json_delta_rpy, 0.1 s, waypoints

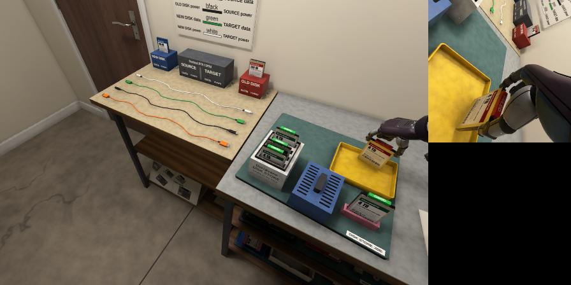R 653 -337 114, 24 -19 -95, 61 79 0, 44, tips 14 2 105, 13 78 106, 6 38 53, -9 36 47, -18 35 43. Base. Camera 130 18 552, 67 19 -72, 26 -96 0

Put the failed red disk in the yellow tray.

{"arm": {"position": {"x": -1.6, "y": 2.3, "z": -5.2}, "rotation": {"roll": 0.2, "pitch": 0.2, "yaw": 0.3}, "grip": 0.35, "thumb": {"thumb_x": 1.2, "thumb_y": 23.1, "thumb_z": -1.0}, "index": {"index_x": 0.6, "index_y": -23.3, "index_z": -1.1}, "middle": {"middle_x": 0.0, "middle_y": 0.0, "middle_z": -0.1}, "ring": {"ring_x": -0.1, "ring_y": 0.4, "ring_z": 0.0}, "little": {"little_x": 0.8, "little_y": -1.4, "little_z": 1.1}}, "base": {"forward": -0.1, "left": -0.2, "turn_left": 0.0}}
